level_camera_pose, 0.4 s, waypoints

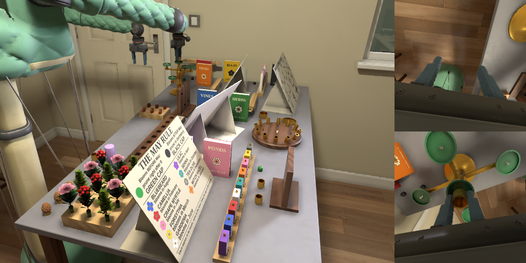R -122 512 1983, 0 100 0, -42 0 -91, 26. L -371 536 1964, 0 100 0, 92 -1 -39, 69. Base. Camera 750, 0 47 88, 100 0 0
R470628746500600500458500409026 L407634741500600500592499461069 B500500500

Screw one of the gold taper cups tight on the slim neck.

R470628745500600500402500479017 L407634741500600500592499462069
